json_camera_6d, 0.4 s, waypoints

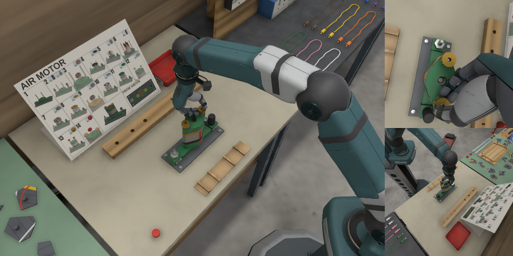R 21 -59 1013, 58 33 75, -77 52 37, 16, tips 15 31 124, 21 63 125, 4 62 126. Base. Camera 964, 0 -58 -82
{"arm": {"position": [0.021, -0.059, 1.013], "rotation": [0.269, 0.788, -0.553, -0.770, 0.521, 0.367], "gripper": 0.016, "thumb": [0.015, 0.031, 0.124], "index": [0.021, 0.063, 0.125], "middle": [0.004, 0.062, 0.126]}, "base": [0.000, 0.000, 0.000]}

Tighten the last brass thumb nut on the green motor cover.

{"arm": {"position": [0.020, -0.064, 1.017], "rotation": [-0.414, 0.745, -0.523, -0.728, 0.075, 0.682], "gripper": 0.009, "thumb": [0.015, 0.037, 0.124], "index": [0.021, 0.061, 0.125], "middle": [0.004, 0.062, 0.126]}, "base": [0.000, 0.000, -0.001]}
